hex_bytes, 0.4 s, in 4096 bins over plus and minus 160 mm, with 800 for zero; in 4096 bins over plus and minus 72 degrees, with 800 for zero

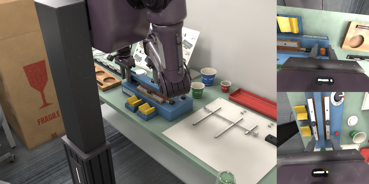R 67 626 1129, 0 100 -1, 77 0 64, 50. L -102 691 1272, 0 100 0, -64 0 77, 32. Base. Camera 779, -3 52 85, 100 6 0

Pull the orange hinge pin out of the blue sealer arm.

8008008008008008008C07E38077FE800800800FD5800800800
